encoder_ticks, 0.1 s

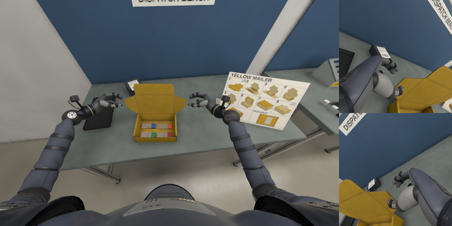R joints 9 23 -10 105 60 -39 47, 579 -123 189, 25 92 -30, 97 -26 0, 41, tips 15 20 124, 23 76 125, 7 76 125, -10 40 66, -21 39 59. L joints 7 40 0 94 96 -42 22, 578 282 188, 24 -92 -30, -97 -26 0, 42, tips 15 -19 124, 24 -76 125, 7 -76 125, -10 -40 66, -21 -39 59. Torso joints 792. Base. Head 0 52. Camera 126 0 647, 62 0 -78, 0 -100 0
2156,2314,1935,3248,2726,1605,2581,41,15,20,124,23,76,125,7,76,125,-10,40,66,-21,39,59,2126,2506,2050,3114,3146,1574,2300,42,15,-19,124,24,-76,125,7,-76,125,-10,-40,66,-21,-39,59,792,0,0,2048,2047,2634

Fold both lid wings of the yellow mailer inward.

2161,2264,1913,3253,2657,1605,2615,35,15,26,123,23,72,125,6,72,125,-10,40,65,-21,39,59,2122,2486,2020,3153,3094,1618,2352,40,15,-23,124,24,-75,125,7,-74,125,-10,-39,66,-21,-39,59,792,0,0,2048,2047,2634
